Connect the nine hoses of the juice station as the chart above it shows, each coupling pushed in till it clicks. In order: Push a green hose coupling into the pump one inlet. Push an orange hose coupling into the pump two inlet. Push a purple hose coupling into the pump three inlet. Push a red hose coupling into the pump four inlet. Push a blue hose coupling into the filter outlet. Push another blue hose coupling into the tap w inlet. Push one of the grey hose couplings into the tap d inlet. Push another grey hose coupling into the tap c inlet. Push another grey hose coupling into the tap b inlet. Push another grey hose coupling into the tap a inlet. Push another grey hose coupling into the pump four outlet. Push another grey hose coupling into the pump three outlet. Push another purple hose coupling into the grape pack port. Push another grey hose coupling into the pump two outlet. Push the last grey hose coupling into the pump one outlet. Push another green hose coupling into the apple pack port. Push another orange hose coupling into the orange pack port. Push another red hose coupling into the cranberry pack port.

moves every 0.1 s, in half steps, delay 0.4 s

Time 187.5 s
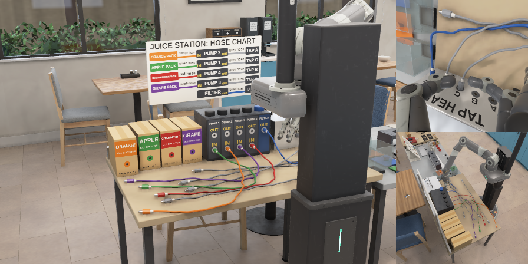C517 R627650743523596516415528456022t500476658i530625657m500521660r470625656e654516675

R527502488501534510500e528514478
R525504488501534508500e528516478
R525506488501534508500e526514478
R523506490503532508500e524512478
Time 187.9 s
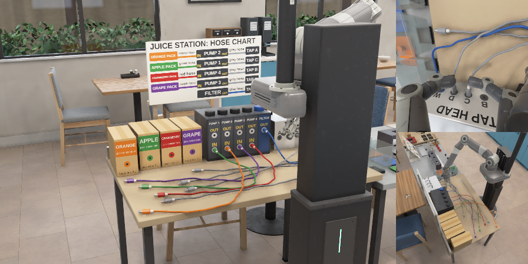C517 R632649739520597511406522474022t500476658i530625657m500521660r470625656e658516671

R525506488503534508500e526512474
R525506486503534508500
R525506488505532508500
R523506488507532509500
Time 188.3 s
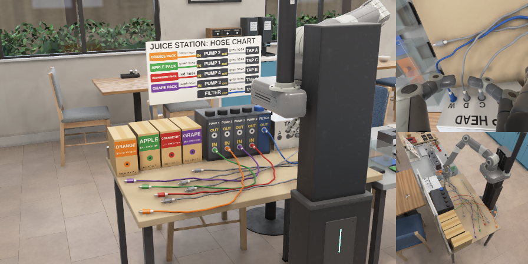C517 R637650737516598508401516500022t500476658i530625657m500521660r470625656e664519666

R523504488508534507500
R525506488506534506500e524512470
R525508488506532506500e524516470
R527514486508534507500e522514469
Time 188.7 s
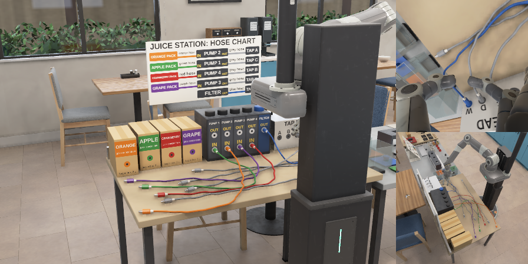C517 R643652734511599508404509526022t500476658i530625657m500521660r470625656e669521661

R529518484508534505500e522514467
R531522480508532503500e522522467
R533524480508530503500
R531524482508524503500
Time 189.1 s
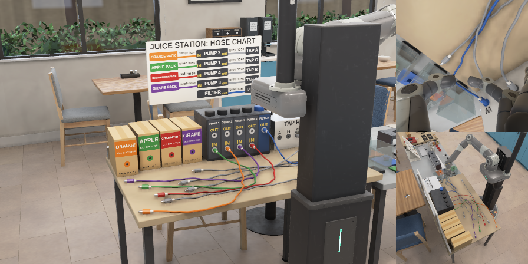C517 R649654731509599511416501554022t500476658i530625657m500521660r470625656e676525653

R525522486506520502500
R517516491504514502500
R512510495502508500500
hold
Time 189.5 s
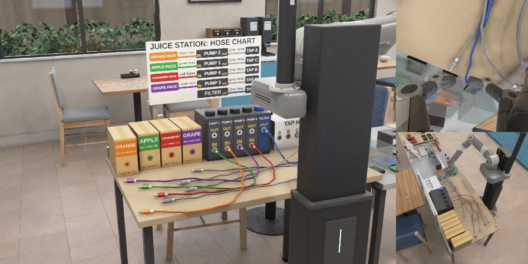C517 R656659727509599514430496571022t500476658i530625657m500521660r470625656e680529646

hold
R500500500500500500500
R500500500
R500502500
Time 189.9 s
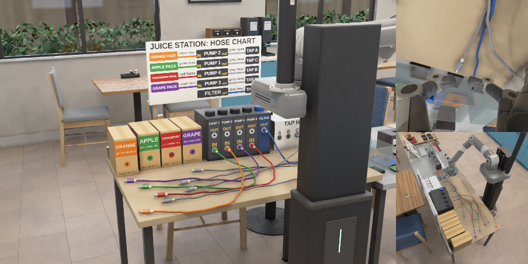C517 R659662725509598516436494576022t500476658i530625657m500521660r470625656e681531644

R496512500500502500500
R494528500500504500500
R492546499500508500500e497538510
R490560497500508500500
R494558496500506500500
R496548498
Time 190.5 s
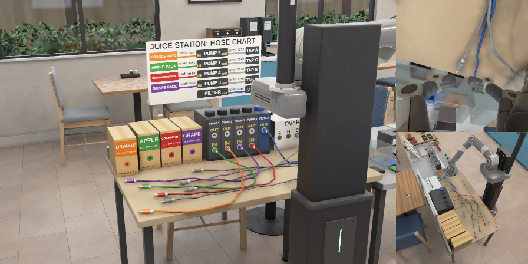C517 R658664725509598515437494577022t500476658i530625657m500521660r470625656e681534645

R498532500
R500518498e500518498
hold
hold
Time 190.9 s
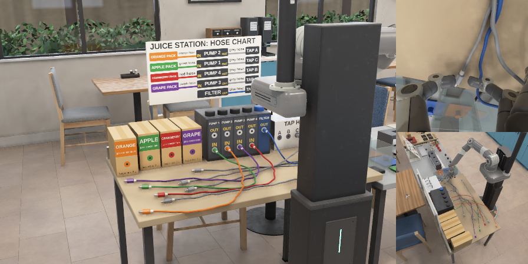C517 R657676725510598514441494580022t500476658i530625657m500521660r470625656e679543648

R498504500
Rt500503501m500495500
hold
R498504500502500500500t500503501m500495500
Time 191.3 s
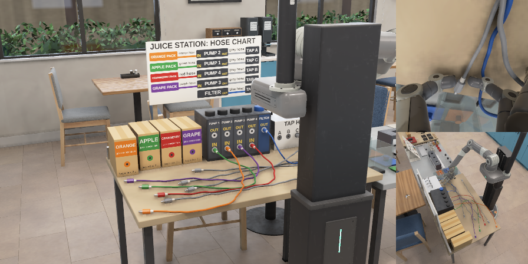C517 R657679725510598515441494580021t500477657i530625656m500521660r470625656e679545648

Rt500503501m500495500
Rm500495500
Rt500498501m500499500
Rt500505498i500497503m500489494r500498502
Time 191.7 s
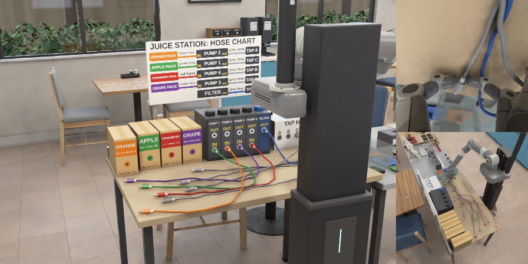C517 R657679725510598515440494580014t500480657i530625656m500517660r470625656e679545648

Rt500512494i500494505m500479487r500495504
Rt500516491i500493506m500473482r500493506
Rt500516491i500492506r500492506
Rt500516492i500492506r500492506
Ri500492506r500492506
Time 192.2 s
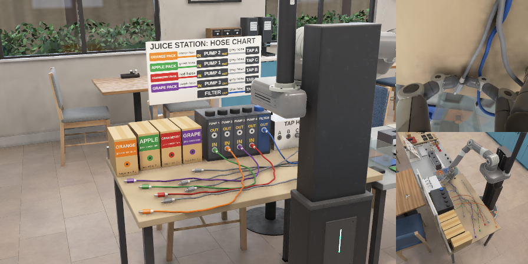C517 R657679725510598515440494580009t500481656i530622659m500513659r470623658e679545647

Ri500492505r500492505
Rt500516491i500492505m500474483r500492505
Ri500492505r500492505
R502500498i500492505r500493504
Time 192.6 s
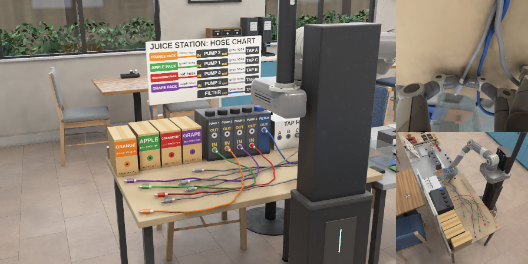C517 R657679725510598516440493580007t500482656i530616664m500513659r470613666e680545647

R500494498i500492505r500492504
R500480496i500492505r500493504
R501460492i500492505r500494503
R501446482498498498500t500515492i500493504m500476485r500495503
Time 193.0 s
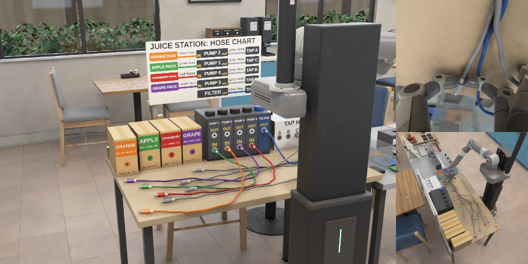C517 R657679725510598516441493580007t500482656i530614665m500513659r470603672e680545647

R504440468496494498500t500512494i500493504m500480488r500496502e514446469
R503442454496488500500t500514493i500493504m500477486r500498501
R502450444496484500500t500516491i500494503m500474483
R496458444494480500500t500517491i500494503m500473482
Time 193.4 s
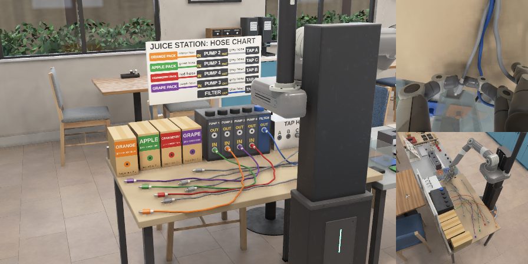C517 R657671723511598515440494580007t500482656i530604671m500513659r470596676e681538645

R485466451492476499500r500501500
R478470466492472497500
R471472484492470497500e489468511
R466472496490468495500e484468523
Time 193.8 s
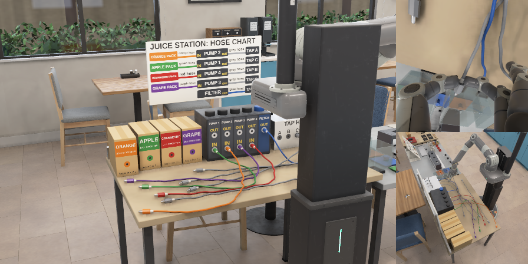C517 R657661713510598514433496574007t500482657i530597675m500513660r470594677e683528638

R462468501490466495500e480468529
R460466505492466495500e476464530
R460464505492466495500e474462530
R461466509492466493500e472466532
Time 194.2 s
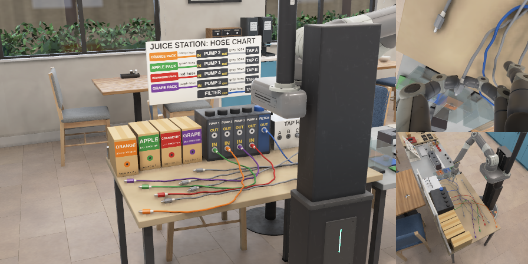C517 R652654707509599511418501557007t500483657i530594676m500513660r470595677e682519637

R463470515492464493500
R467476520492466493500
R468482526495466492500
R468484530497466492500
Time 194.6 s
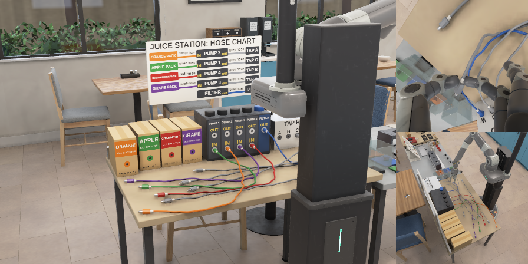C517 R643646708511599508406508533007t500483657i530594676m500513660r470595677e677511643

R470482532497466492500e469488536
R470480532497466492500e470490534
R470478532497466492500
R469484536497466492500
